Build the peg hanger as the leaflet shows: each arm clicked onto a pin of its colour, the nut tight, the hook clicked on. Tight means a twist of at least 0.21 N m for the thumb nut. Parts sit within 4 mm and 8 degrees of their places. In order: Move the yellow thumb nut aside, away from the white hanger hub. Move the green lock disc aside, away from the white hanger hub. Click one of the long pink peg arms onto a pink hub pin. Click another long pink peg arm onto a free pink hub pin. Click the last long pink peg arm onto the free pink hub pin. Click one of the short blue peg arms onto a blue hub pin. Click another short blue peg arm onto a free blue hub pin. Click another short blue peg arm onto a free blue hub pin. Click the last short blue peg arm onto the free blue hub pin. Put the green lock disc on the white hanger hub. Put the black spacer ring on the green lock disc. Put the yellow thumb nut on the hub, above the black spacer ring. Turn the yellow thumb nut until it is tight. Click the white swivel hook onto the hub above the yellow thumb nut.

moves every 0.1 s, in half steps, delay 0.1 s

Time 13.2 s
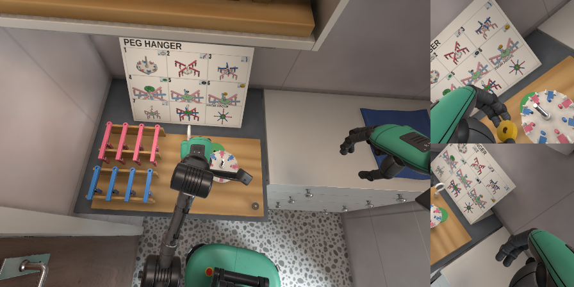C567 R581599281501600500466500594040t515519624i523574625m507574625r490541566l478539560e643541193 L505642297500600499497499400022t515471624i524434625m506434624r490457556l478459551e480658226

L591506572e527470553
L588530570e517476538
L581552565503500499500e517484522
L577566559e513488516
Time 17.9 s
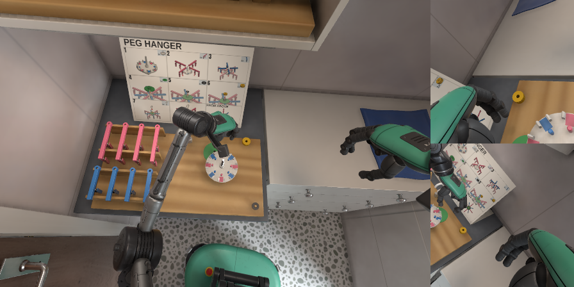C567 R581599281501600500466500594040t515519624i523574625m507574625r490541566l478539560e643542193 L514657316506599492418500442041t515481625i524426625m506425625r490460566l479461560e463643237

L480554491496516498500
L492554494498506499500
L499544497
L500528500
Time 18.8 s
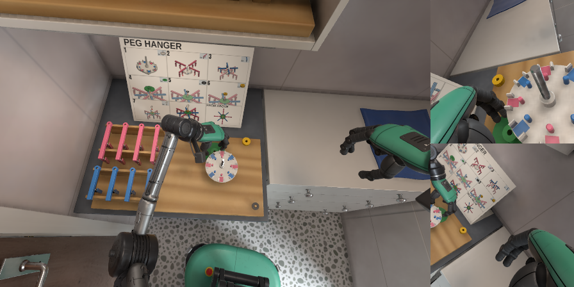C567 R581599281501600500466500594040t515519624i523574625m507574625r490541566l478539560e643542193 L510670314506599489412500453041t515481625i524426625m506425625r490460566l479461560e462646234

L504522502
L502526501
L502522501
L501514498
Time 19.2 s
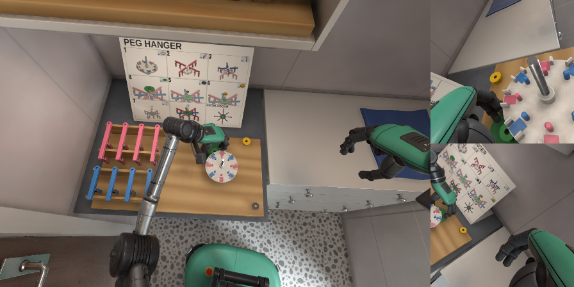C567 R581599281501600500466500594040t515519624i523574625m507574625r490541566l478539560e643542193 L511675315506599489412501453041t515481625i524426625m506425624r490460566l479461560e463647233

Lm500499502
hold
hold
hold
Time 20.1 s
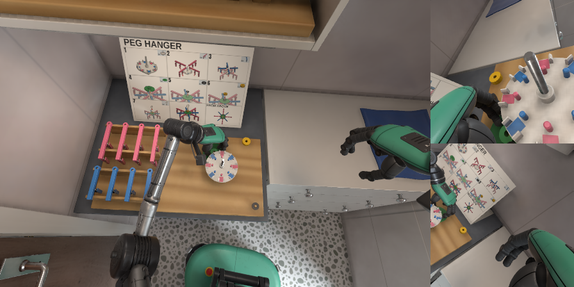C567 R581599281501600500466500594040t515519624i523574625m507574625r490541566l478539560e643542193 L511675315507599490412501453024t515474625i524435625m506435625r490460566l479461560e463647233

Lt501486495i499503498m500501498r500500497l500500497
Lt502481494i499507498m500504498
Lt501484495r500500497
Lt501484495i499509498m499506499r500500497l501499498
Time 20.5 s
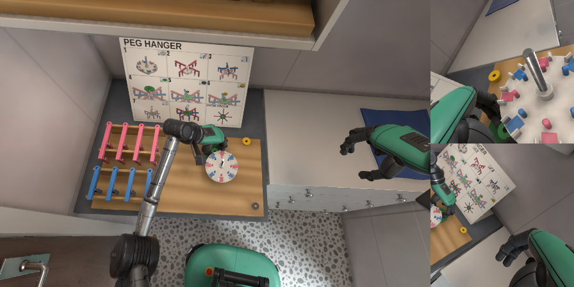C567 R581599281501600500466500594040t515519624i523574625m507574625r490541566l478539560e643542193 L511675315507599490412501453019t516469623i523435625m506435623r490460563l479460557e463647233

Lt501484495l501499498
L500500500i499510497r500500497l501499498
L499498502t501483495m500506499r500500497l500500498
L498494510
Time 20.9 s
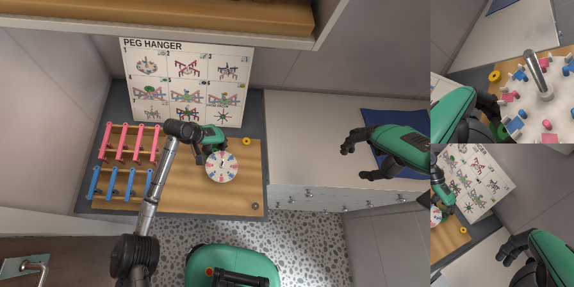C567 R581599281501600500466500594040t515519624i523574625m507574625r490541566l478539560e643542193 L511675315506599490412501453018t516469623i524435625m506436623r490460560l479459555e463647233

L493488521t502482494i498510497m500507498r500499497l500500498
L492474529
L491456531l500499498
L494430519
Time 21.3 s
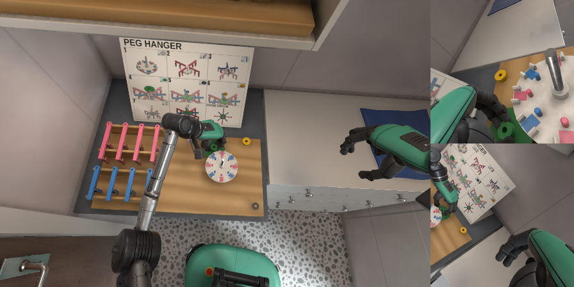C567 R581599281501600500466500594040t515519624i523574625m507574625r490541566l478539560e643542193 L509671319507599489412501453017t516468623i523436625m506436624r490459557l479459553e465643238

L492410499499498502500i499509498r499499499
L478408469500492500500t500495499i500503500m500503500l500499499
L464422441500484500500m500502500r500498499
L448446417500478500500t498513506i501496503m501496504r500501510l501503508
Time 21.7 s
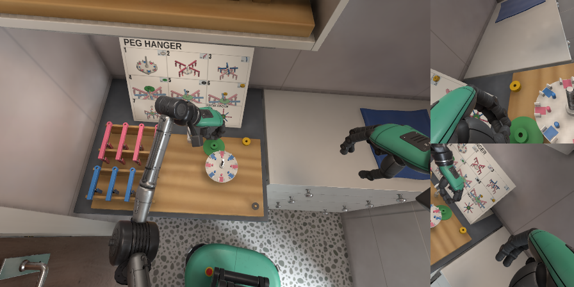C567 R581599281501600500466501594040t515519624i523574625m507574625r490541566l478539560e643542193 L506653317507599490414500449000t517454619i522443623m506444622r490458556l478458551e459640237

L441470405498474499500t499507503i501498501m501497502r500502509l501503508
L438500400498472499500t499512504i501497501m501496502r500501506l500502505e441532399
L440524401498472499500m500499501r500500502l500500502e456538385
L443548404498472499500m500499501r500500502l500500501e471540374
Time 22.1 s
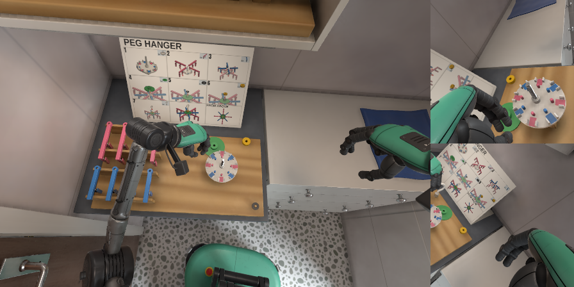C567 R581599281501600500466501594040t515519624i523574625m507574625r490541566l478539560e643542193 L494649297508599492425501433008t515464623i523441625m507440624r490460564l478461558e446647216

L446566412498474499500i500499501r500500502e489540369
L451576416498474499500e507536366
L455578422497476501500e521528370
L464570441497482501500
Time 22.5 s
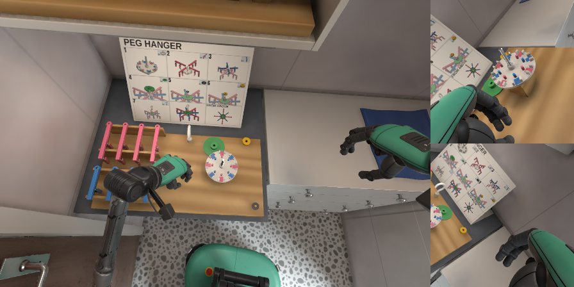C567 R581599281501600500466501594040t515519624i523574625m507574625r490541566l478539560e643542193 L483663278511599494440501420012t515467624i523439626m506440625r490460566l479461559e447655188

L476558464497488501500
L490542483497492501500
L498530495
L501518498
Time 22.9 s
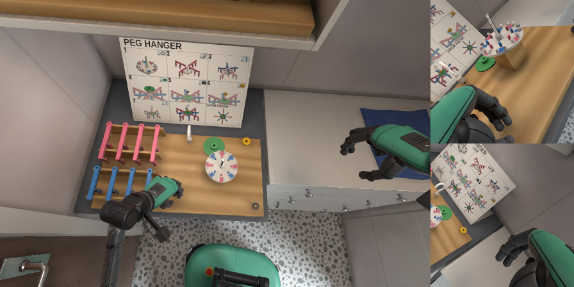C567 R581599281501600500466500594040t515519624i523574625m507574625r490541566l478539560e643542193 L479674271511599493447500415012t515467624i523439626m506440625r490460566l479461559e451656178

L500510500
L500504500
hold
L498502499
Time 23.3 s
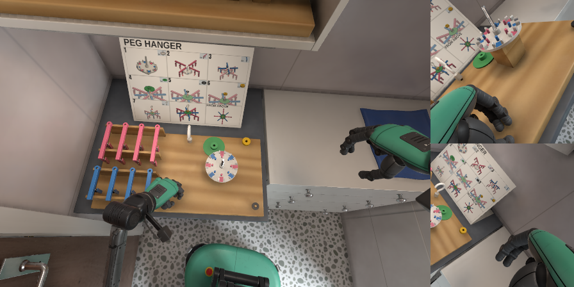C567 R581599281501600500466500594040t515519624i523574625m507574625r490541566l478539560e643542193 L479676271511599493447500415012t515467624i523439626m506440625r490460566l479461559e451656177

hold
hold
L500488500t500503500i500497500m500496501
L501472503t500508501i500492500m499489501
L509454515502504501500t500513500i500487500m500485500
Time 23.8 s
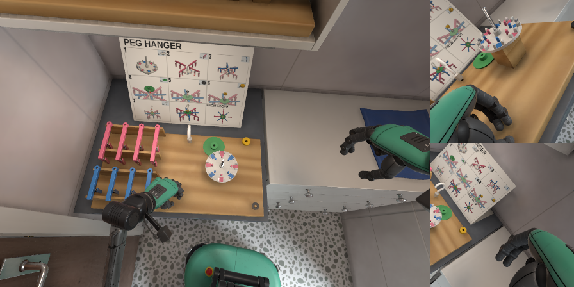C567 R581599281501600500466500594040t515519624i523574625m507574625r490541566l478539560e643542193 L479673272511599493447500415018t515470624i523437626m506436626r490460566l479461559e450656178

L520442530502510501500t500511500m500489500
L534436552499518502500
L545436572501522503500m500499500
L552440583501526503500
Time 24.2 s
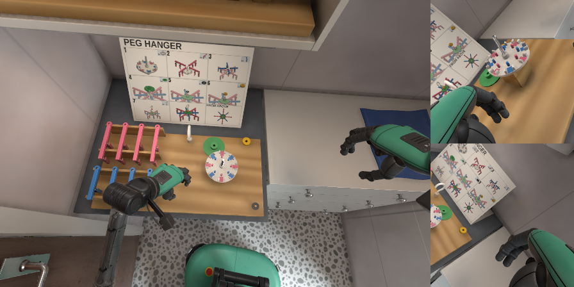C567 R581599281501600500466500594040t515519624i523574625m507574625r490541566l478539560e643542193 L485660282508599493437500422039t515480624i523426626m506425626r490460566l479461559e445652197

L554450586502526501500
L558470588504528502500e527474614
L561492591504528500500e547480603
L564516590504526500500
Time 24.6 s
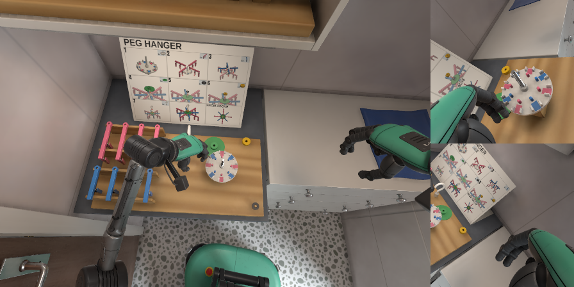C567 R581599281501600500466500594040t515519624i523574625m507574625r490541566l478539560e643542193 L497654301506600492423499436040t515481624i523426626m506425626r490460566l479461559e449646223

L561534587504524502500
L554546577504524502500
L544548565504522500500
L528546540504514500500
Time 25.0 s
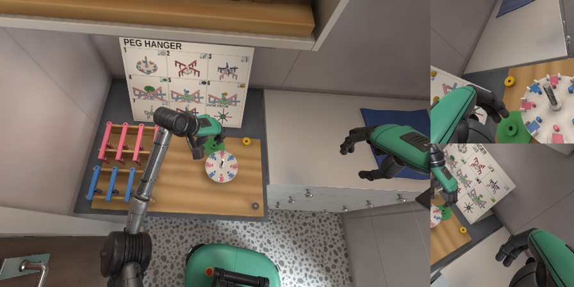C567 R581599281501600500466500594040t515519624i523574625m507574625r490541566l478539560e643541193 L508662318504600492413499451040t515481624i523426626m506425626r490460566l479461559e461642237

L516542520
L507536505
L503526499
L501514498
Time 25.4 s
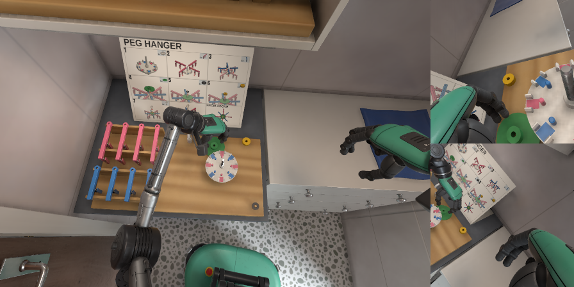C567 R581599281501600500466500594040t515519624i523574625m507574625r490541566l478539560e643542193 L510669320503600493412500453040t515481624i523426626m506425626r490460566l479461559e464643238

hold
hold
hold
L503512499
L503524499
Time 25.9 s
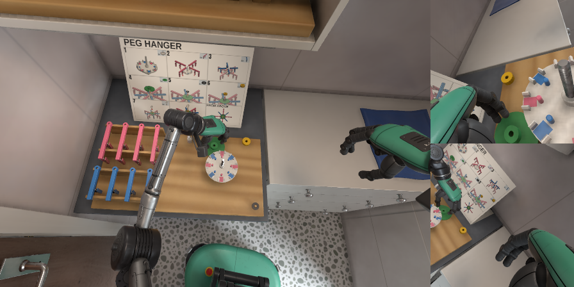C567 R581599281501600500466500594040t515519624i523574625m507574625r490541566l478539560e643542193 L510670320504600494412500452040t515481624i523426626m506425626r490460566l479461559e464644237

L503526499
L500522500
L500514500
hold
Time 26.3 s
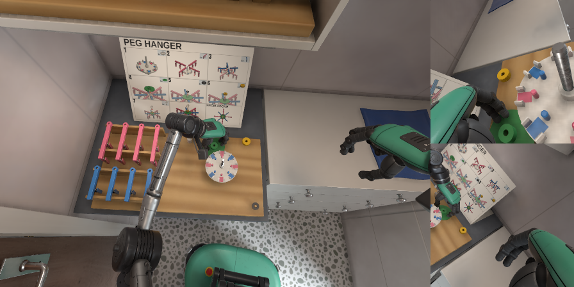C567 R581599281501600500466500594040t515519624i523574625m507574625r490541566l478539560e643541193 L511675320504600494412501453039t515481624i523426626m506426625r490460566l479461559e464645236

hold
hold
L496506498t500497500i500504500m500502501
Lt500491500i500509500m500507501
L496508498t500488500i500513500m500511501
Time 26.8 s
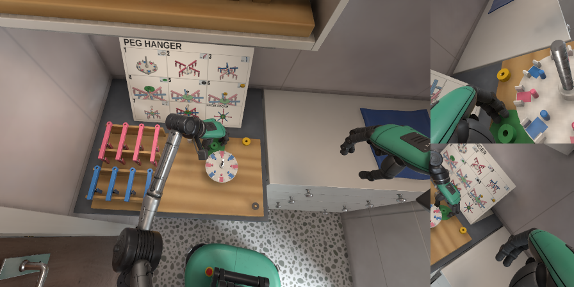C567 R581599281501600500466500594040t515519624i523574625m507574625r490541566l478539560e643542193 L511675320504600494412501453037t515479624i523428626m506427625r490460566l479461559e464645236

Lt500489500i500507500m500511501
Lt500502499i500506499m500505500
Lt500499499i500502499
Lt500490497i500505498m500502499r500500499
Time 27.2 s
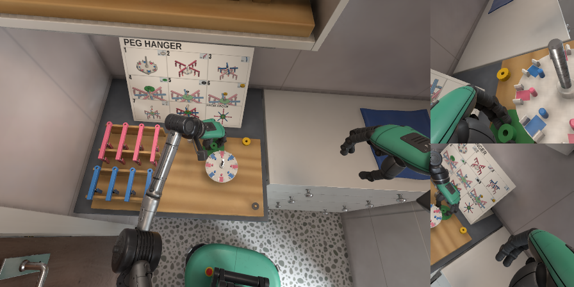C567 R581599281501600500466500594040t515519624i523574625m507574625r490541566l478539560e643542193 L511675320504600494412501453022t515475625i524438625m506438625r490460566l479461559e464645236

Lt501480495i499508498m500504499r500500497l501500497
Lt502475493i498510497m499507498
Lr500500497
Lt502478493m500507497r500500497l501500497
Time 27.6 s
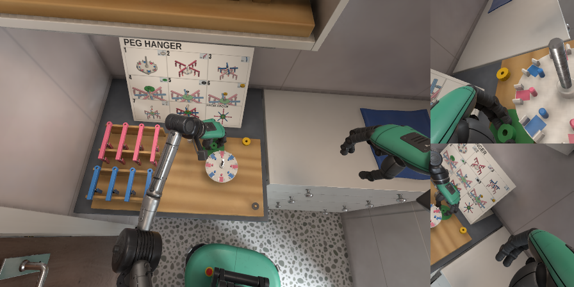C567 R581599281501600500466500594040t515519624i523574625m507574625r490541566l478539560e643542193 L510675320504600494412501452018t515472624i523439625m506439624r490460563l479461557e464645236

Li498511496
L499504502r500500497
L499500502r500500497l500500498
L500494500
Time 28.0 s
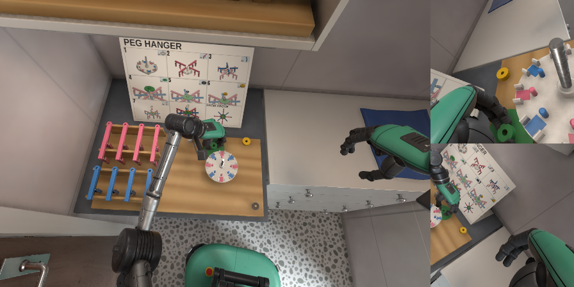C567 R581599281501600500466500594040t515519624i523574625m507574625r490541566l478539560e643542193 L510675320504600494412500452018t515471624i523440625m506438624r490460560l479461554e464645236

L498488499
L498482499r500499498l500499499
L500480500
L500486500
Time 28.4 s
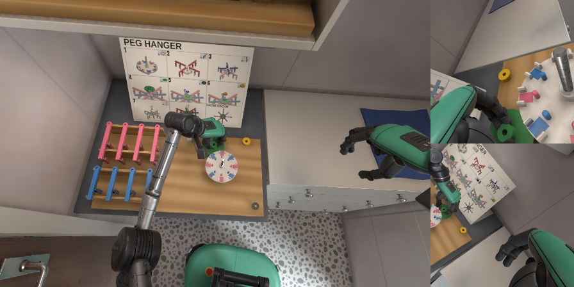C567 R581599281501600500466500594040t515519624i523574625m507574625r490541566l478539560e643542193 L510672320504600494412500452018t515471624i523439625m506438624r490459558l479460552e464644237

Lr499499499l500499499
hold
hold
L499484502r500499499l500499499
L498464504
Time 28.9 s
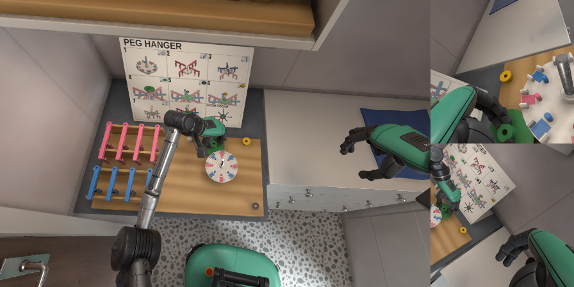C567 R581599281501600500466501594040t515519624i523574625m507574625r490541566l478539560e643542193 L510670320504600494412500453018t515471624i523439625m506438624r490458557l478459551e464643237

L498446506
L498436506
L498430506
L493432501
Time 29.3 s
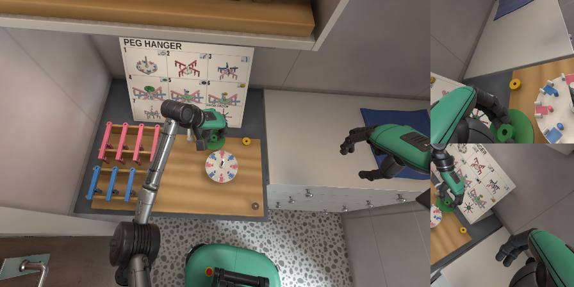C567 R581599281501600500466500594040t515519624i523574625m507574625r490541566l478539560e643542193 L510657321504600494412500453018t515471624i523439625m506438624r490458556l478458551e464639241

L478444480500492500500
L463458454499484497500
L454474435499480497500
L447484425499478497500
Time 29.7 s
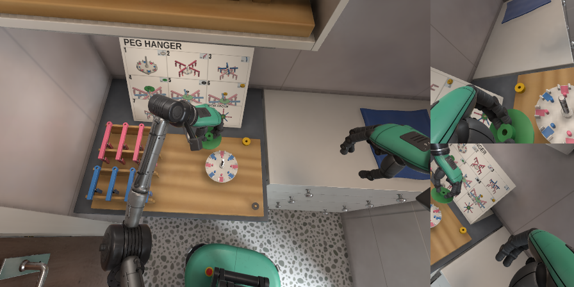C567 R581599281501600500466501594040t515519624i523574625m507574625r490541566l478539560e643542193 L503648313505600494417501444018t515471624i523439625m506438624r490458556l478458551e456640235

L447494421499476497500e446528423
L448502419499476497500e453528417
L450510418498476499500e461526409
L453516417498478499500e471526405
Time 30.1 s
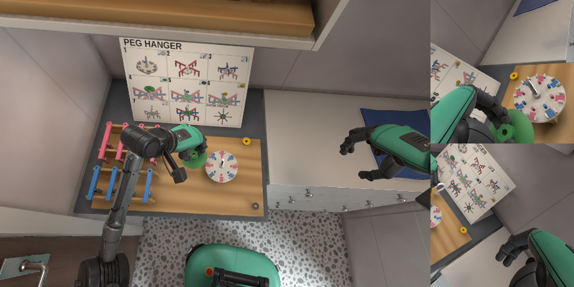C567 R581599281501600500466501594040t515519624i523574625m507574625r490541566l478539560e643542193 L492648296507600496428502430017t515471624i523439625m506438624r490458556l478458551e446646217

L455524418496478498500e484528400
L458534421496476498500e499532395
L462542427498476499500
L466548433498476499500t504479493r500499500
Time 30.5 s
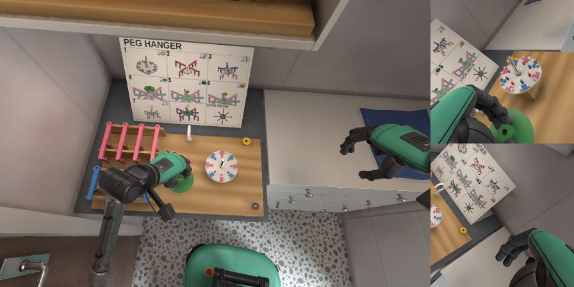C567 R581599281501600500466501594040t515519624i523574625m507574625r490541566l478539560e643541193 L483655279509600497441503419017t515471624i523439625m506438624r490458556l478458551e445652195

L474552450498484499500
L485556470
L494560484
L497560492
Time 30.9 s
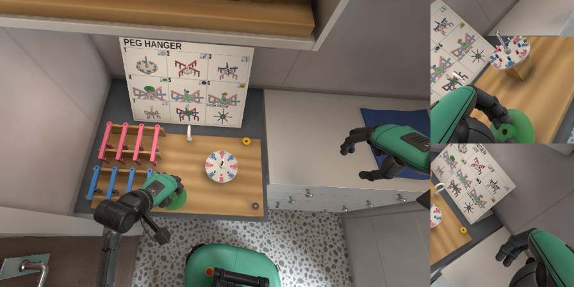C567 R581599281501600500466500594040t515519624i523574625m507574625r490541566l478539560e643541193 L479666272510599497447503415017t516471624i523439625m506438624r490457556l478458551e450656179

L499548497
L501534498
L500522500t502480494
L500512500
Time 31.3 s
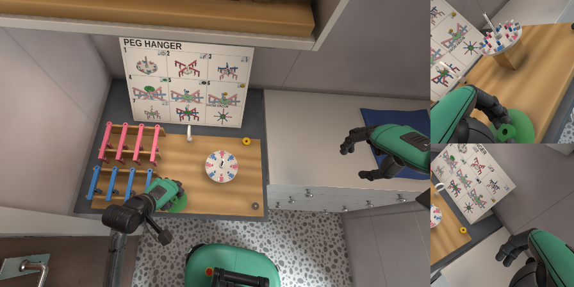C567 R581599281501600500466500594040t515519624i523574625m507574625r490541566l478539560e643541193 L479675271510599497447502415017t516471624i523439625m506438624r490457556l478458551e452656176

L500506500
hold
hold
Lt501490497i499506498m500504499
Lt501500500i500501500m500501500
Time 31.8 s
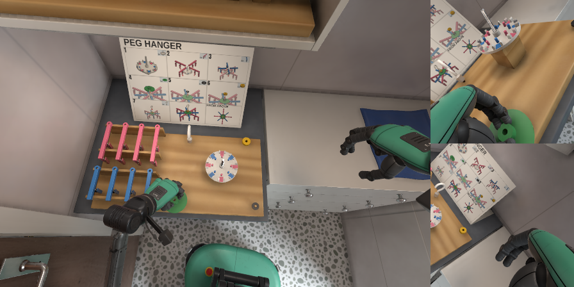C567 R581599281501600500466500594040t515519624i523574625m507574625r490541566l478539560e643541193 L479675271509599497447502415019t516472624i524438625m506438624r490457556l478458551e452656176

Lt500501500i500499500m500499500
Lt500502500i500498500m500498500
Lt500502500i500498500m500497500
Lt500503500i500497500m500497500
Lt500506500i500493500m500493500r500501502l500501503
Lt499507500m500492501r500502506
Li500495500m500492501r500501505l501502506
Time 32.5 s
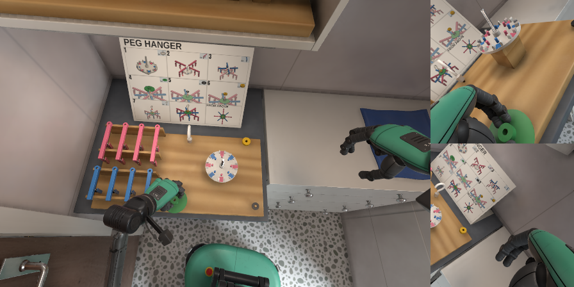C567 R581599281501600500466500594040t515519624i523574625m507574625r490541566l478539560e643541193 L479675271510599497447502415028t516475624i524432625m506432624r490458557l478459552e452656176

Lt499505500m500494501r500501503l500501504
Lt499503501m500495501r500500502l500500503
L500500500r500500502l500500502
Lt500499500i500501500m500498501r500501504l501501503
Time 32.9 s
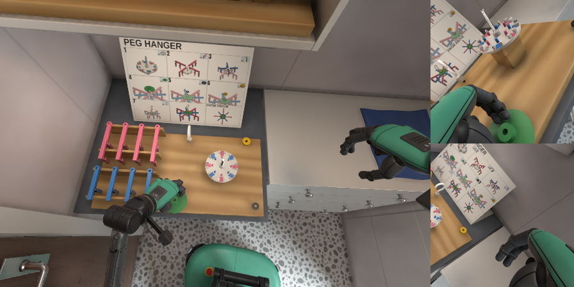C567 R581599281501600500466500594040t515519624i523574625m507574625r490541566l478539560e643541193 L479675271510599497447502415038t515480624i524429626m506426625r490459563l478460557e452656176

Lt501491498i500504499m500504499r500501502l501501501
L499494502t501483496i499508498m500508498r500500498l501500498
L498480504t502481496i499508498m500509498r500500497
L493462521502514501500t500505502i500496501m500499502r500500502l500500502
